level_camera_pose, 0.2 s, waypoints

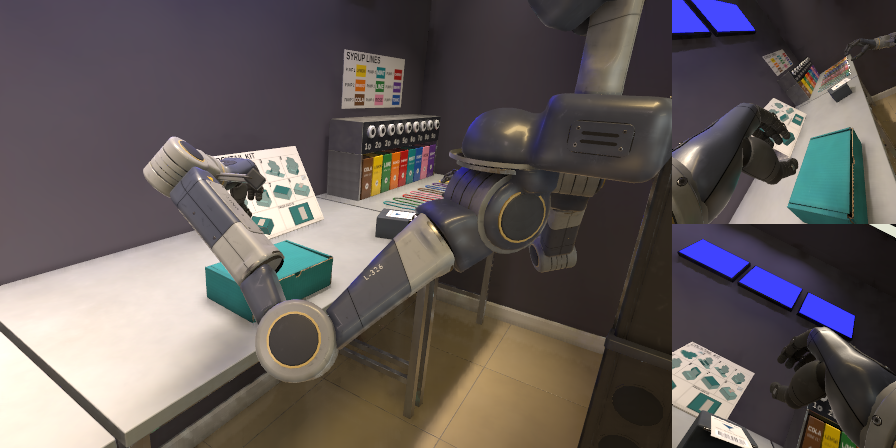R 373 300 1352, -94 17 29, -17 -98 5, 30, tips 15 24 124, 21 69 125, 4 69 125, -13 70 122, -28 72 109. L -156 225 795, 14 82 56, -20 57 -80, 30, tips 15 -24 124, 21 -70 125, 4 -69 125, -12 -70 122, -28 -72 109. Base. Camera 1368, 1 31 95, 100 -4 0
R593575588406517529483402505030t500500500i500500500m500500500r500500500l500500500 L461556449514582556480557420030t500500500i500500500m500500500r500500500l500500500 B500500500

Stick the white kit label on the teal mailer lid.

Rm500501500 L461557449514582556480557420030t499500500m500499500r500499500
